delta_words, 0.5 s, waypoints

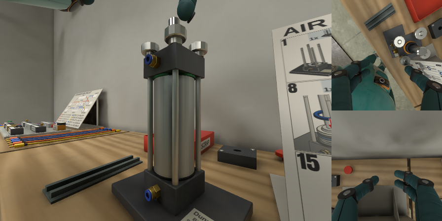R 500 -137 148, 20 94 28, 83 -1 -56, 33, tips 0 -26 145, 12 24 146, -12 24 146. L -25 -109 113, 0 100 0, 94 0 33, 75, tips 0 48 145, 12 -44 146, -12 -44 146. Base. Head 34 0. Camera 128, 0 0 100, 100 0 0

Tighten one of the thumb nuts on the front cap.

R left 1 down 1 away 1 tipaway 0 open 1t500500500i500500500m500500500 L right 26 up 6 away 22 ccw 15 close 34t500485500i500520500m500522500 B500500500
